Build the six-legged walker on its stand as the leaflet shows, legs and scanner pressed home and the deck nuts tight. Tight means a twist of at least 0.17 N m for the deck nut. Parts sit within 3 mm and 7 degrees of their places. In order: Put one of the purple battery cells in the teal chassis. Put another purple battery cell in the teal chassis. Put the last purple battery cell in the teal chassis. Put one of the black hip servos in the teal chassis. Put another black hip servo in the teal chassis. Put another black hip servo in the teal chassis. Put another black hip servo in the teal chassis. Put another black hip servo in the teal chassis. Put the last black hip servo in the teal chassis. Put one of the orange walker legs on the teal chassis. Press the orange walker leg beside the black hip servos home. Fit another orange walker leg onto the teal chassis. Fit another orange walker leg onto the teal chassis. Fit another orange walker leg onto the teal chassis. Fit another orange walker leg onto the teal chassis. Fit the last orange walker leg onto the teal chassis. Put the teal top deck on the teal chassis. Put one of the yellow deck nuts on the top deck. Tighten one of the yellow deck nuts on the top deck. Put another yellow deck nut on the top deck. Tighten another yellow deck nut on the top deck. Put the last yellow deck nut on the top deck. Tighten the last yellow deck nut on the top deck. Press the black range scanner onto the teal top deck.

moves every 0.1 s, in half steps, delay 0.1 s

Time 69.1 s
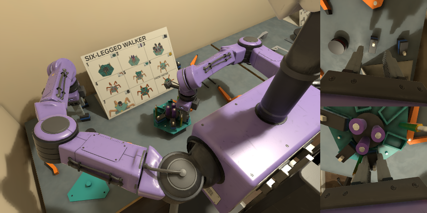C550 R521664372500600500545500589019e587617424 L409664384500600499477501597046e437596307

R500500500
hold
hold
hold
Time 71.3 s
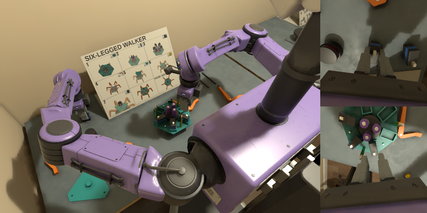C550 R521646372500600500545500589024e585604424 L409676384500600500476500597019e437601308

hold
R512502532500524500500 L500472500
R527502562500550500500 L503430499
R544502596500576500500e596486521 L509380499500502500500
R556500611500588500500e612486518 L525356490500504500500
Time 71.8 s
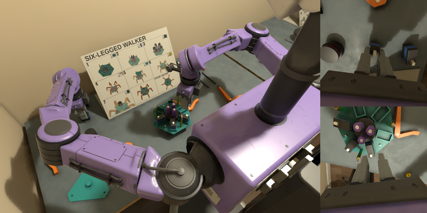C550 R522647376500600500555500583024e590603426 L409672384500600500476500597019e437599307

R562500617500594500500e613488510 L552358474500514500500
R561500621501598498500e614484502 L576376459498526499500e497450435
R559502621501598498500e606486495 L606410446498534499500e496468427
R557502620501598498500e597488490 L629440446498538499500
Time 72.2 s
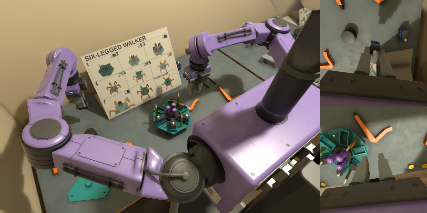C550 R532647396500600500591501542024e610601428 L416649381500600500483500598019e436589299

R558500618501594498500e588492486 L647458461498538499500
R554500610501590498500e573496485 L657466481499538497500
R546502593501574498500 L660468503497536497500
R533502569503554499500 L658468522499536497500
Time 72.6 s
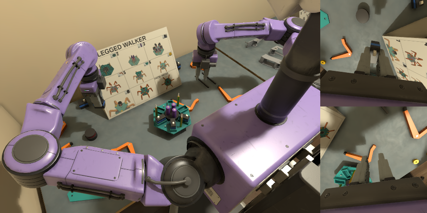C550 R542647416500600499599500486024e625599426 L440640373499600500505500600019e436586290

R518502538503530499500 L656468532498538499500
R509500518 L657470536500538500500
R502500505500504500500 L658480539500538500500e533466588
L654500539501536498500e535480593
